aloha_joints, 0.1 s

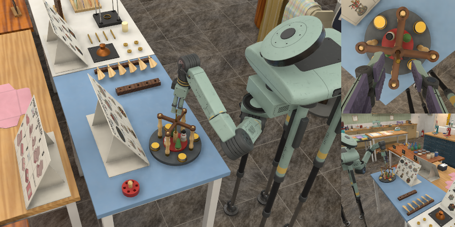R joints -48 113 49 114 54 107 140, 547 -118 258, 9 -10 -99, -67 -74 1, 40. Torso joints 618. Base. Camera 1081 1018 1430, -29 -66 -70, -92 38 2
[-0.837, 1.970, 0.850, 1.990, 0.942, 1.870, 2.452, 0.33, 0.618, 0.000, 0.000, 0.000]

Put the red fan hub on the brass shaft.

[-0.829, 1.982, 0.843, 1.967, 0.935, 1.882, 2.455, 0.33, 0.618, 0.000, 0.000, 0.000]
